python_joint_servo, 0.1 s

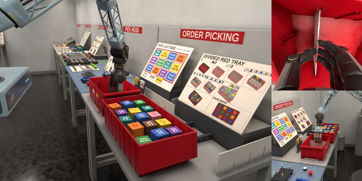R joints -20 49 21 101 -17 29 -52, 605 424 92, -2 14 -99, -16 98 14, 0, tips 0 -12 175, 30 10 177, 0 10 177, -30 10 177. Torso joints 628. Base. Camera 380 -726 508, 27 91 -31, 96 -28 2
arm.servo_j([-0.344, 0.858, 0.360, 1.767, -0.292, 0.512, -0.900])
arm.gripper.move(0.000)
arm.move_thumb(0.000, -0.012, 0.175)
arm.move_index(0.030, 0.010, 0.177)
arm.move_middle(0.000, 0.010, 0.177)
arm.move_ring(-0.030, 0.010, 0.177)
torso.move(0.628)
base.move(0.000, 0.000, 0.000)

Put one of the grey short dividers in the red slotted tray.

arm.servo_j([-0.345, 0.861, 0.359, 1.767, -0.292, 0.511, -0.900])
arm.move_thumb(0.000, -0.013, 0.175)
